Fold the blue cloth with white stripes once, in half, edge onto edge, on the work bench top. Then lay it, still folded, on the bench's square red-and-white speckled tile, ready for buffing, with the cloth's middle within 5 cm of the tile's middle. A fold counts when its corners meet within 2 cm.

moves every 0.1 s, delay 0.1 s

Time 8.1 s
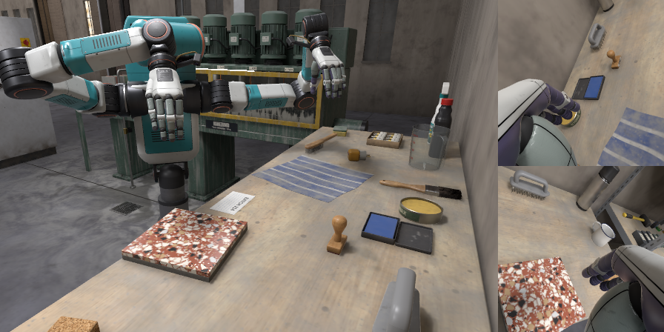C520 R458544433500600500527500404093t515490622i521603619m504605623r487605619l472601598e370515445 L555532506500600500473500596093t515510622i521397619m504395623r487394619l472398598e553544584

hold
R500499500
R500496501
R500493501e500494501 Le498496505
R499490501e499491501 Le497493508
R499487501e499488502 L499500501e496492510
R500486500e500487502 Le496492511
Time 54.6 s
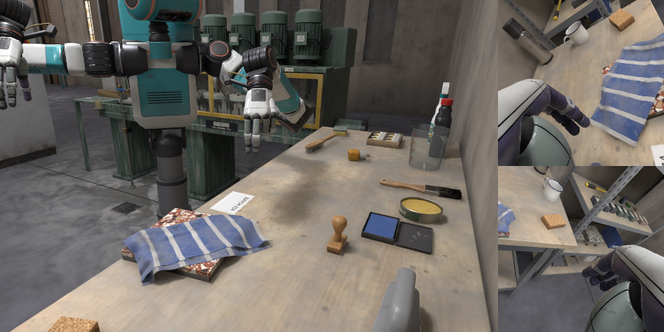C520 R369528438500600500527500404093t515490622i521603619m504605623r487605619l472601598e295507503 L502556444500600500503500600042t515481622i524424623m506424623r491469578l482468570e538554527

hold
hold
hold
hold
hold
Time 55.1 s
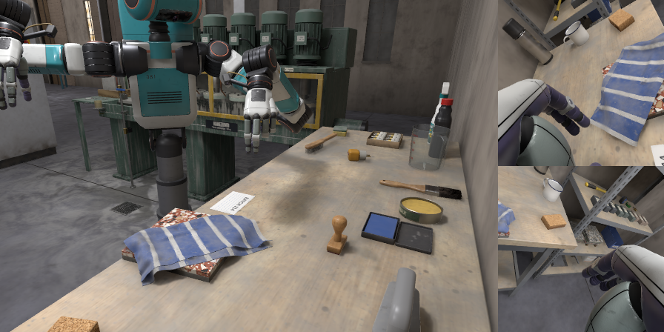C520 R369528438500600500527500404093t515490622i521603619m504605623r487605619l472601598e295507503 L502556444500600500503500600042t515481622i524424623m506424623r491469578l482468570e538554527

done
